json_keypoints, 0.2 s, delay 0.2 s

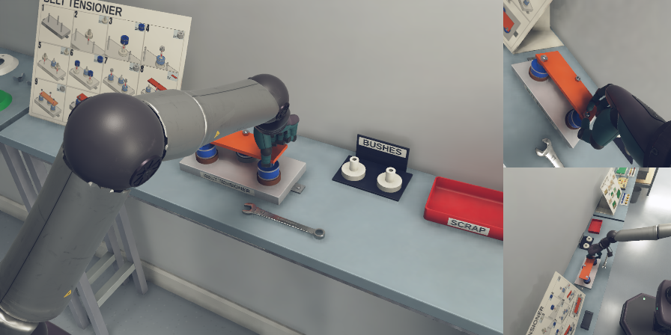R 622 -74 956, -1 0 -100, 92 38 -1, 8, tips 18 30 106, 18 62 108, 6 45 63, -10 43 56, -22 42 50. Base. Camera -100 -523 1641, 64 43 -64, 52 -85 -6
{"arm": {"points": [623.5, -73.2, 1075.7, 608.9, -79.2, 955.9, 635.2, -68.3, 955.5], "thumb": [17.7, 30.1, 105.7], "index": [17.8, 62.3, 107.7], "middle": [6.2, 44.9, 62.6], "ring": [-10.0, 43.1, 55.8], "little": [-21.9, 41.7, 50.5]}, "base": [0.0, 0.0, 0.000]}

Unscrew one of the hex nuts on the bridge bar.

{"arm": {"points": [621.5, -72.6, 1077.7, 607.2, -68.5, 957.7, 634.6, -77.9, 957.6], "thumb": [17.7, 29.6, 105.8], "index": [17.7, 63.9, 107.7], "middle": [6.2, 43.7, 69.6], "ring": [-9.9, 41.1, 61.7], "little": [-20.9, 39.7, 55.4]}, "base": [0.0, -0.1, 0.000]}
